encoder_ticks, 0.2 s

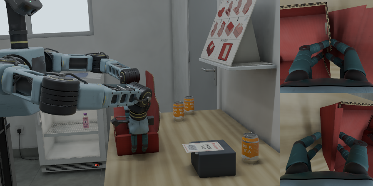R joints 80 50 -93 101 100 -64 -48, 467 -121 36, -3 40 -91, -7 91 41, 40, tips 19 -20 131, 19 36 131, -19 34 131, -19 -21 131. L joints 84 35 -94 101 -97 83 156, 456 101 36, 0 0 -100, 1 100 0, 0, tips 18 16 133, 19 1 124, -19 -10 127, -19 4 123. Torso joints 655. Base. Camera 429 -1242 433, 5 98 -18, 100 -6 -5
2963,2618,991,3199,3181,1319,1502,40,19,-20,131,19,36,131,-19,34,131,-19,-21,131,3004,2443,974,3200,948,2993,3828,0,18,16,133,19,1,124,-19,-10,127,-19,4,123,655,0,0,2048

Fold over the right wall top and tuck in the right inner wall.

2962,2620,991,3202,3180,1319,1503,36,19,-15,131,19,36,131,-19,36,131,-19,-16,131,3000,2441,972,3194,947,2990,3822,0,18,9,131,19,14,115,-19,8,117,-19,-10,116,655,0,0,2048
